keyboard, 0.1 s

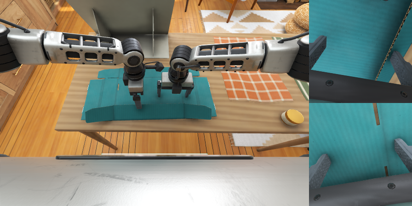R 81 508 305, 0 100 0, 100 0 -1, 110. L -64 483 292, 1 100 -4, 4 -4 -100, 110. Base. Head 0 63. Camera 523, 0 89 46, 100 0 0

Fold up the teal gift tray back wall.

L> r6 s4 x1
